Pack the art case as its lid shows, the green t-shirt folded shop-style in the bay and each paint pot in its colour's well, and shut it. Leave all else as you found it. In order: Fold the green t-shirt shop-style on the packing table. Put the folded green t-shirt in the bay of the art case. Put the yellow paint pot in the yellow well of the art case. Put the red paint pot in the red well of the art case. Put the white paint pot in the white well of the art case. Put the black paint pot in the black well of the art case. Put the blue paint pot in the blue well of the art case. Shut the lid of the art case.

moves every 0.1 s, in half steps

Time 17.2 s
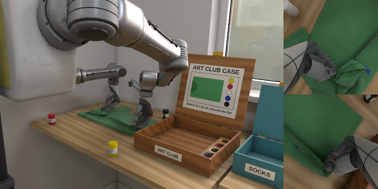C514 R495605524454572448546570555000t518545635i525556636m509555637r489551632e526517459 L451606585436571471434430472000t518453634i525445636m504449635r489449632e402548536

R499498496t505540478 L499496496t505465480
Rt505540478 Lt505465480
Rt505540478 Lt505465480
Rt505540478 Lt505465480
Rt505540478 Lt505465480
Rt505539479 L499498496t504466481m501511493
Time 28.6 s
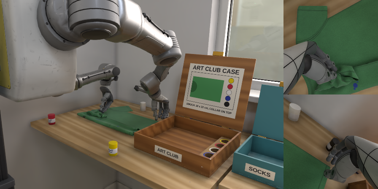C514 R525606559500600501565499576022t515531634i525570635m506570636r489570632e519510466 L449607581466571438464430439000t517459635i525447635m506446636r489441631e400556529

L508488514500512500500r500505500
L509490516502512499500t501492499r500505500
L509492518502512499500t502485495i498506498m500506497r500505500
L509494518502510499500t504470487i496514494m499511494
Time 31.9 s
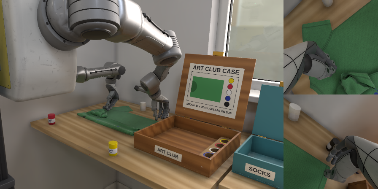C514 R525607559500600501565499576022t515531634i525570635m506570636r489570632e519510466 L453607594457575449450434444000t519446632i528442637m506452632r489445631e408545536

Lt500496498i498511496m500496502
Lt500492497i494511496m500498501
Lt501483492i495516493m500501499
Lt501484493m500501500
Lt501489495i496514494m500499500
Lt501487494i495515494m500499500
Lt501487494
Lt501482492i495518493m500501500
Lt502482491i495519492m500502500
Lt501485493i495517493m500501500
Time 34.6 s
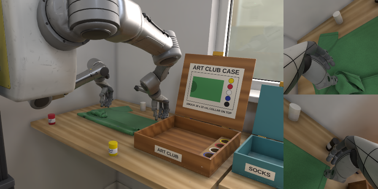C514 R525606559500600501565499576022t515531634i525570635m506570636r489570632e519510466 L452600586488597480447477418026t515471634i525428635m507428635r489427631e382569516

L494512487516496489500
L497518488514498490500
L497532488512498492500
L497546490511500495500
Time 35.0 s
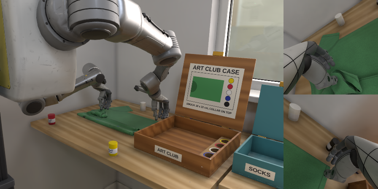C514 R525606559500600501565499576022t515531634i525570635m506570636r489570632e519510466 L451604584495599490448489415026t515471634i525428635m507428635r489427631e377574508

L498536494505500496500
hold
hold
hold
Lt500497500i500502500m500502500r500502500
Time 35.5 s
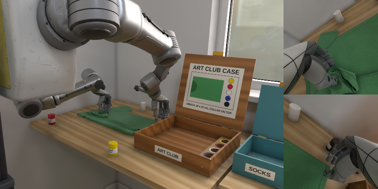C514 R525607559500600501565499576022t515531634i525570635m506570636r489570632e519510466 L451609584497600492448492415026t515471634i525428635m507428635r489427631e376575506

Lt501495500i500504500m500504500r500505500
Lt501495500i500504500m500504500
Lt501496500i500504500m500504500r500505500
Lt501496500i500504500m500504500r500505500
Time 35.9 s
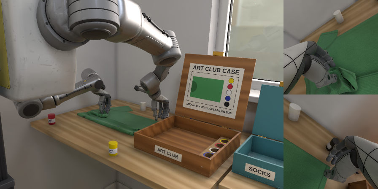C514 R525606559500600501565499576022t515531634i525570635m506570636r489570632e519510466 L451609584497600492448492415017t516466634i525432635m507432635r489433631e376575506

Li500504500m500504500r500505500
Lt501497500i500504500m500504500r500505500
Lt501497500i500505500m500504500r500505500
Lt501497500i500505500m500505500r500505500
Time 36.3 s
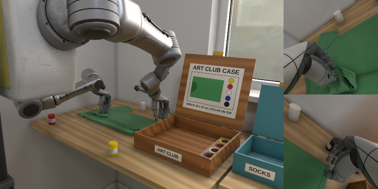C514 R525606559500600501565499576022t515531634i525570635m506570636r489570632e519510466 L451609584497600492448492415008t517462634i525437635m507437635r489439631e376575506

Lt501497500i500505500m500505500r500505500
Lt501496500i500505500m500505500r500505500
Li500505500m500505500r500505500
Lt501495500i499506500m500505500r500505500
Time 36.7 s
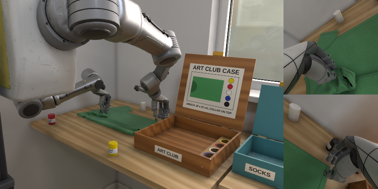C514 R525606559500600501565499576022t515531634i525570635m506570636r489570632e519510466 L451609584497600492448492415002t517460635i526442636m507442636r489445631e376575506

Lt501494500i499507499m500506500
Lt501494499m500503499
Lt503477492i497513495m499508496
Lt505462483i495520491m499513493
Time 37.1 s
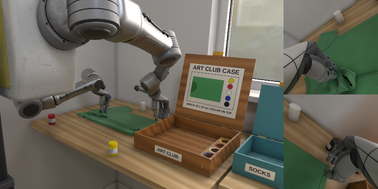C514 R525606559500600501565499576022t515531634i525570635m506570636r489570632e519510466 L451609584497600492448492415000t517461636i525446636m507444637r489448631e376575506

Lt506456477i493523488m498515492
Lt506456477
L499498498t506457477
L500498500t506457477
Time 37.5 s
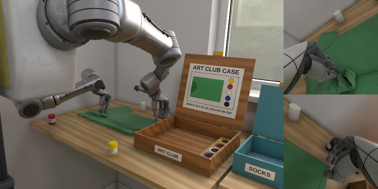C514 R525606559500600501565499576022t515531634i525570635m506570636r489570632e519510466 L451609584497600492448492415000t517459635i526448635m510445636r489448631e376575506

Lt506457477
L499498498t506457477
Lt506457477
Lt506457477
Lt506457477m496515492
Lt506457477
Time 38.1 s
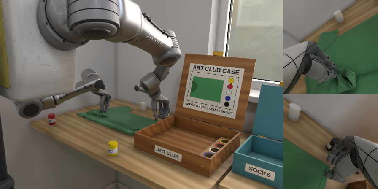C514 R525606559500600501565499576022t515531634i525570635m506570636r489570632e519510466 L451609584497600492448492415000t517459635i526448635m508445637r489448631e376575506

Lt506457478
Lt506458478
Lt506458478
Lt506459478
Lt506459478
Lt506459478
Lt506459478
Lt506459478
Lt506459478
Lt506459478
Lt506459478
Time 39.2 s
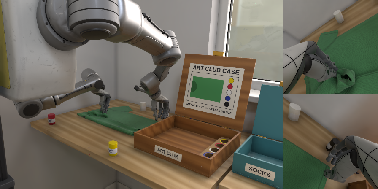C514 R525606559500600501565499576022t515531634i525570635m506570636r489570632e519510466 L451609584497600492448492415000t517456635i526447635m503447636r489449631e376575506

L502492499499502502500t506459478
L504482505493504506500t506459478
L505478511488506508500t506460478
L506482515486506508500t505460478
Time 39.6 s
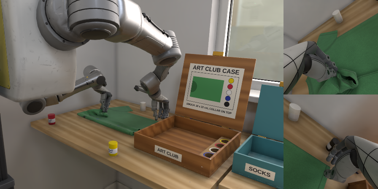C514 R525606559500600501565499576022t515531634i525570635m506570636r489570632e519510466 L452607586492599486445484418000t517456635i526447635m503447636r489449631e378573510

L506488515486506510500t505460478
L506492513486506510500t505460478
L505492511486504510500t505460478
L506494513486504510500t505460478
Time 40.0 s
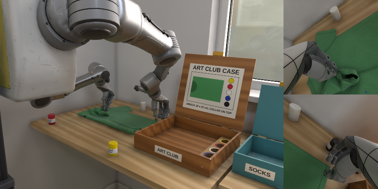C514 R525607559500600501565499576022t515531634i525570635m506570636r489570632e519510466 L453606588484596476444471422000t517456635i527447636m503447636r489449631e384567518

L505496511488504508500t505460478
L503496503t505460478
Lt505460478
Lt505460478
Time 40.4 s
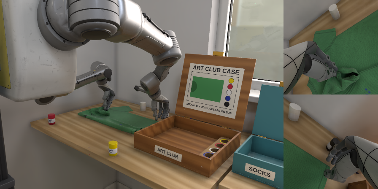C514 R525607559500600501565499576022t515531634i525570635m506570636r489570632e519510466 L453606590481594472444466425000t517456635i527447636m503447636r489449631e387564522

Lt505460478
Lt505460478
Lt505460478
Lt505460478
Lt505460478
Lt505460478
R481486491502498499500 Lt505460478
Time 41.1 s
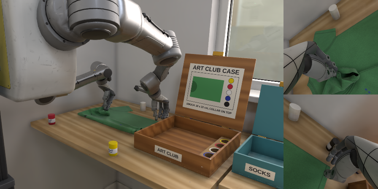C514 R525607559500600501565499576022t515531634i525570635m506570636r489570632e519510466 L453606589481594472444467424000t517456635i527447636m503447636r489449631e387564522

R456472483500492500500 Lt505460478
R439464475500488500500 Lt505460478
R434466473500488500500 Lt505460478
R434474473498488501500 Lt505460478
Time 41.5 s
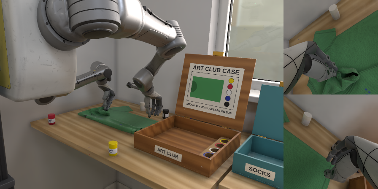C514 R514600555500600502559498580022t515531634i525570635m506570636r489570632e522501466 L453606589481594472444466424000t517456635i527447636m503447636r489449631e387564522

R433484475498488501500 Lt505460478
R431492478498488501500 Lt505460478
R430496478498490501500 Lt505460478
R430496478500494500500 Lt505460478
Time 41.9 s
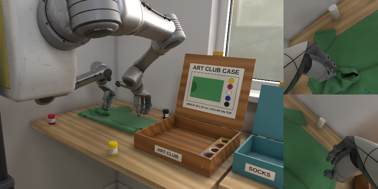C514 R499598551500600501552499585022t515531634i525570635m506570636r489570632e521496468 L453606589481594472444466424000t517456635i527447636m503447636r489449631e387564522

R430498480500494500500 Lt505460478
R430500480498494501500 Lt505460478
R428502481499494502500 Lt505460478
R430502480500494500500 Lt505460478
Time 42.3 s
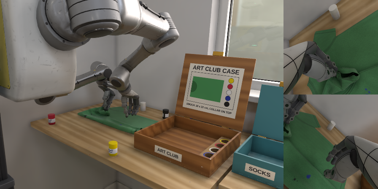C514 R484599547500600501549499587022t515531634i525570635m506570636r489570632e516496471 L453606589481594472444466424000t517456635i527447636m503447636r489449631e387564522

R428504481500492500500 Lt505460478
R429506482500494500500 Lt505460478
R429508482500494500500 Lt505460478
R447506488 Lt505460478
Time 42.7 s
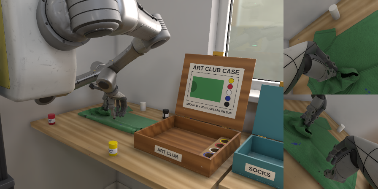C514 R468600544500600501544499590022t515531634i525570635m506570636r489570632e508497474 L453606589481594472444467424000t517456635i527447636m503447636r489449631e387564522

R476502494500498500500 Lt505460478
R497498497 Lt505460478
Lt505460478
Lt505460478
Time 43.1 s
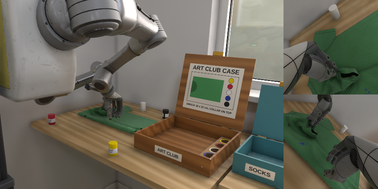C514 R465601543500600501543499590022t515531634i525570635m506570636r489570632e506497475 L453606589481594472444466424000t517456635i527447636m503447636r489449631e387564522

Lt505460478
R499498496 Lt505460478
Lt505460478
Lt505460478
Lt505460478
Lt505460478
Lt505460478
Lt505460478
Lt505460478
Lt505460478
Lt505460478
Lt505460478
Lt505460478
Lt505460478
Lt505460478
Lt505460478
Lt505460478
Lt505460478
Lt505460478
Lt505460478
Lt505460478
Lt505460478
Lt505460478
Lt505460478
Lt505460478
Lt505460478
Lt505460478
Lt505460478
Lt505460478
Lt505460478
Lt505460478
Lt505460478
Lt505460478
Lt505460478
Lt505460478
Lt505460478
Lt505460478
Lt505460478
Lt505460478
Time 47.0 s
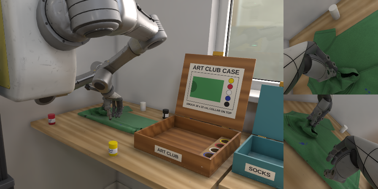C514 R465601543500600501543499590022t515531634i525570635m506570636r489570632e506497475 L453606589481594472444467424000t517456635i527447636m503447636r489449631e387564522

R498502499500502500500 Lt505460478
R492506502500504500500 Lt505460478
R490510503500506500500 Lt505460478
R490510503500506500500e489530499 Lt505460478
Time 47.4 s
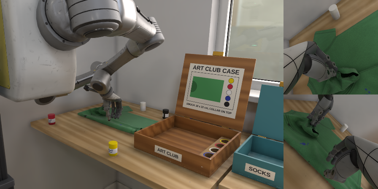C514 R464603544500600501546499589022t515531634i525570635m506570636r489570632e504499476 L453606589481594472444467424000t517456635i527447636m503447636r489449631e387564522

R490510503502506499500e493536496 Lt505460478
R490512503502508499500e491536496 L501498498t505460478
R490514503e489534497 Lt505460478
R492514502500504500500e491532496 Lt505460478
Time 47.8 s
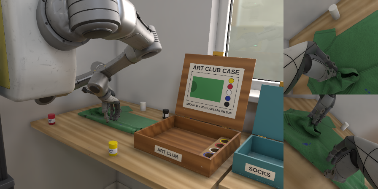C514 R462606546500600501550499586022t515531634i525570635m506570636r489570632e502506475 L453606590481594472444467424000t517456635i527447636m503447636r489449631e387564522

R494512500e495528495 Lt505460478
R494512493e498528494 Lt505460478
R491506490e502522493 Lt505460478
R490502486e502518493 Lt505460478e500492506
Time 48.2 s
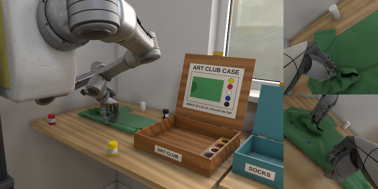C514 R460608544500600501551499586022t515531634i525570635m506570636r489570632e502511474 L453606590481594472444466424000t517456635i527447636m503447636r489449631e387565522

R488498487e504516493 Lt505460478
R489496484e504516493 Lt505460478
R489498482e504518493 Lt505460478
R490498486e502516493 Lt505460478
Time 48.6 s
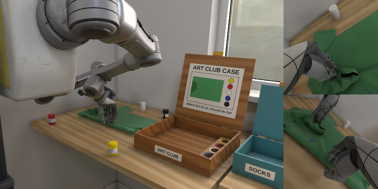C514 R457608542500600501551499586022t515531634i525570635m506570636r489570632e503514472 L453606590481594472444467424000t517456635i527447636m503447636r489449631e386564522

R487500485e502518493 Lt505460478
R489498484e504518493 Lt505460478
R492496488 Lt505460478
Lt505460478
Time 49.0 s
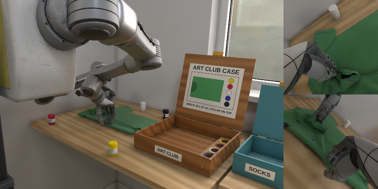C514 R456608540500600501551499586022t515531634i525570635m506570636r489570632e504517471 L453606590481594472444467424000t517456635i527447636m503447636r489449631e386564522

Lt505460478
Lt505460478
Lt505460478
Lt505460478
Lt505460478
Lt505460478
Lt505460478
Lt505460478
Lt505460478
Lt505460478
Lt505460478
Lt505460478
Lt505460478
Lt505460478
Lt505460478
Lt505460478
Lt505460478
Lt505460478
Lt505460478
Lt505460478
Lt505460478
Lt505460478
Lt505460478
Lt505460478
Lt505460478
Lt505460478
Lt505460478
Lt505460478
Lt505460478
Lt505460478
Lt505460478
Lt505460478
Lt505460478
Lt505460478
R498500494 L498502492499500502500t505460478
R496500493e502518493 L496506487497500503500t505460478
R496500493e503524489 L494508485497500503500t505460478
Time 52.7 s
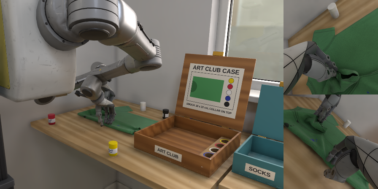C514 R455608539500600501551499586022t515531634i525570635m506570636r489570632e504518471 L453607588480594471444465425000t517456635i527447636m503447636r489449631e386565522

R496498493e504522491 L494508485497500503500t505460478
R496500493e502518491 L493506483497500503500t505460478
R496500493e502518491 L493504483495502504500t505460478
R496498493e502518491 L491500484495502504500t505460478
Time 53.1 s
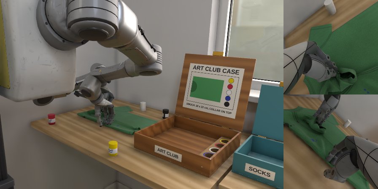C514 R454608538500600501551499586022t515531634i525570635m506570636r489570632e505522469 L451608585478592468445461426000t517456635i527447636m503447636r489449631e386565521

R496500493e502518491 L491502484495500504500t505460478
Re500512494 L494500487t505460478
L498498494499500502500t505461478
Lt505461478
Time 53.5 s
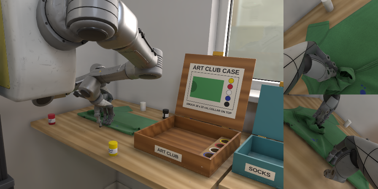C514 R454609538500600501551499586022t515531634i525570635m506570636r489570632e506524467 L450609583476591466445458427000t518455635i527446636m503447636r489449631e385566520

Lt505461478
Lt505461478
Lt505461478
Lt505461478
Lt505461478
L501496498t504465481i493520490m502511493r500498500
L502494501t501483492i497504498m503501498r500492501
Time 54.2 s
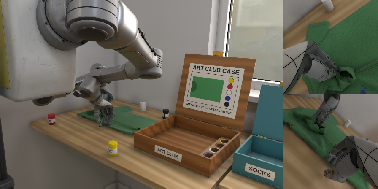C514 R454609538500600501551499586022t515531634i525570635m506570636r489570632e506524467 L450609583476591466445458427000t518455634i526446636m503448635r489450631e385565521

L506492507t499505498i499490500m503488499r500481503
L507492509t498514500i499486500m503484501r500485501
L505490511t497516501i499484499m502484500r500492499
L505490511i499490499r500495498
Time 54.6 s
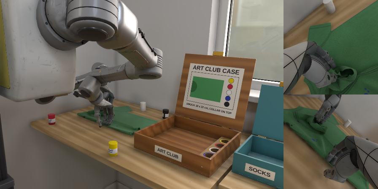C514 R454609538500600501551499586022t515531634i525570635m506570636r489570632e506524467 L451607586476591466445458427021t516467634i525430635m506431635r489434631e387564522

L505486511t499504501i500497500m501497500
L503478510m500501500r500497500
L500472508t500499499i500502500
L500472506t500499500i500501500
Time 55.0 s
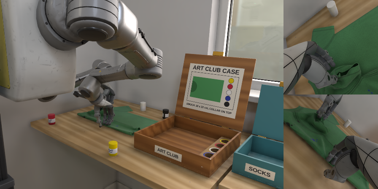C514 R454609538500600501551499586022t515531634i525570635m506570636r489570632e506524467 L452603589476591466445458427023t515469634i525430635m507430635r489430631e388562525

L495474504t500499500
L490476501
L485476498
L481478493
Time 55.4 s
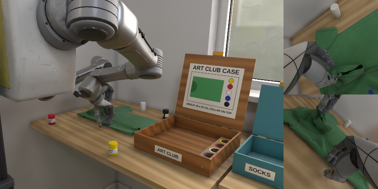C514 R454609538500600501551499586022t515531634i525570635m506570636r489570632e506524467 L449598589476591466445458427022t515469635i525430635m507430635r489430631e387561526

L478480489
L475480484
L477482486
hold
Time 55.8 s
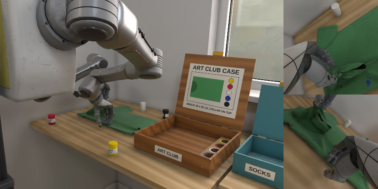C514 R454609538500600501551499586022t515531634i525570635m506570636r489570632e506524467 L444595587476591466445459427022t515469635i525430635m507430635r489430631e383562525

hold
hold
hold
hold
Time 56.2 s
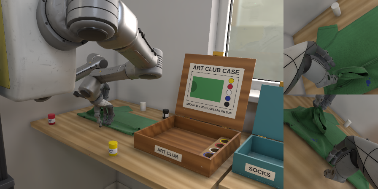C514 R454609538500600501551499586022t515531634i525570635m506570636r489570632e506524467 L445595587476591466445458427022t515469635i525430635m507430635r489430631e383562525

L508500508505502496500
L517504518510506491500
L520508521512508490500
L520512519514508490500
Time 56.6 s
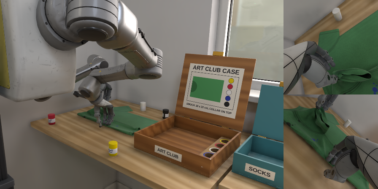C514 R454609538500600501551499586022t515531634i525570635m506570636r489570632e506524467 L448597591480594473440466427022t515469635i525430635m507430635r489430631e383562525

L519514516514508490500
L516516512514508490500
L515518510513508488500
L515520510511506489500
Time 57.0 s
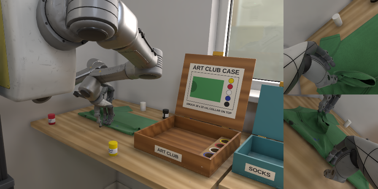C514 R454609538500600501551499586022t515531634i525570635m506570636r489570632e506524467 L452601595486597483434478429022t515469635i525430635m507430635r489430631e382563524

L513522509511506489500
L510524507511508489500
L510526506512508490500
L507526504512506490500
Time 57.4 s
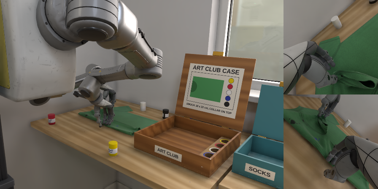C514 R454609538500600501551499586022t515531634i525570635m506570636r489570632e506524467 L455607598492599491429488431022t515469635i525430635m507430635r489430631e381565521

L504516499508504492500
hold
hold
hold
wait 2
